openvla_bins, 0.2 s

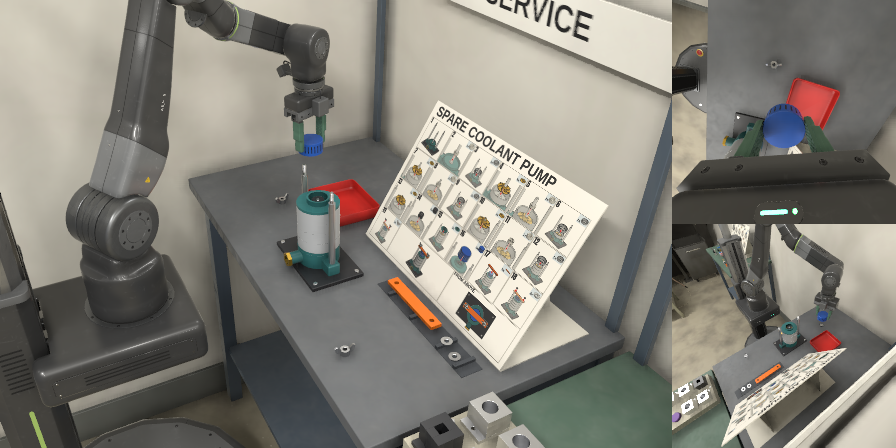R -58 -187 1519, 0 83 55, 68 -40 61, 56. Base. Camera 873, 0 -83 -55

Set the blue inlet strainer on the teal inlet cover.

131 126 90 128 128 128 106 128 128 128
